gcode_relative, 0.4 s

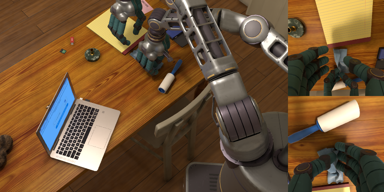R 605 492 41, 3 3 -100, -66 75 0, 0, tips 0 -12 229, 37 9 232, 0 15 234, -37 10 232. L 724 621 135, -9 -7 -99, 64 -77 -1, 47, tips 0 39 232, 37 -36 235, 0 -36 235, -37 -36 235. Camera -635 497 1679, 54 2 -84, 6 -100 2

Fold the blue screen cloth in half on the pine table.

T1 G91 G1 X-1.1 Y-1.8 Z3.6 A3.3 B-3.9 C-0.2 S0.0
T2 G91 G1 X-0.1 Y0.1 Z0.0 A0.0 B0.0 C0.0 S45.9
